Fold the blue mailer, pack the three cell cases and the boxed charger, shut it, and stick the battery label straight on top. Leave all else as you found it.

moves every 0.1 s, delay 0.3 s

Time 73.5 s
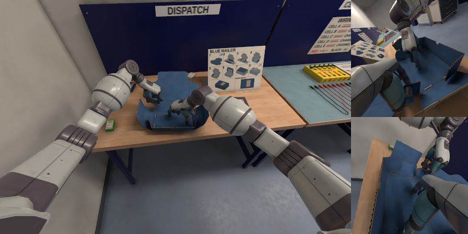C549 R504668396499600500413499549072t522494653i521619655m509555591e604617303 L466657416500600501400500500000t524453632i528435636m509445580e407616316

R500464501t501505500i501493500 L501511488
R500445502t500508500i500490500
R500443500t500510500i500490500
R500446499t500511500i500490500e506477513
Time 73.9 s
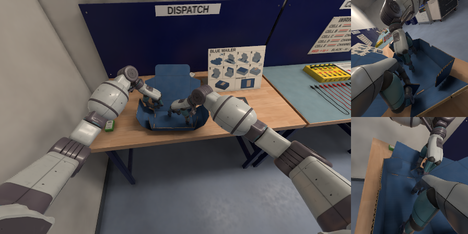C549 R504661394500600500413500550067t521498653i522617655m509554593e606614302 L467658407499600504400499500000t524454632i529435635m509445580e402621307

R506454500499498501500t500511500i500489500
R515464500500496502500t500511500i500489500
R528482499500492504500t500511500i500489500
R538495499500490506500t500510500i500489500
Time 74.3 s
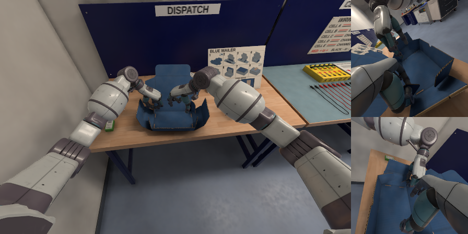C549 R505638395499600501413499549048t522510653i522604654m509554593e609606308 L467659408500600504400500500000t524454632i529435635m509445580e403621308

R545503499500488508500t500509500i501489500
R546505499501488508500t500509500i501489500
R546504500501488507500t500509500i501489500
R545505500501488507500t500509500i500496500
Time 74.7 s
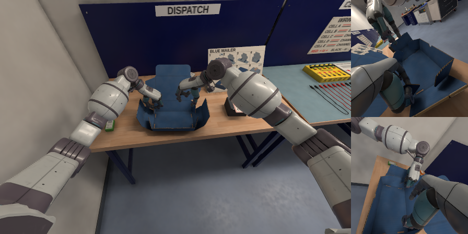C549 R518632394492600502407492537029t521523653i522590655m509554593e619603303 L467659408500600503400500500000t524454632i529435635m509445580e402621308

R545504501501488507500t500509500i500496500
R544505500501488507500t500507498i501491498m500500499
R545504501501488507500t500499500i500499500m500499500
R544506501501488507500t500500501i500500501m500500501
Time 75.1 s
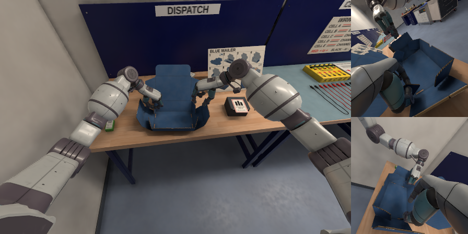C549 R536633394481598503404481520014t521533653i523581655m509554593e626604295 L467659408500600503400500500000t524454632i529435635m509445580e403621308

R538516500500490507500t500500501i500500501m500500501e503501496
R529528500500492508500t501514497i502486496m500500497e499507496
R512543499500495507500t500502500i500501500m500500499
R497551500499498505500i499504501
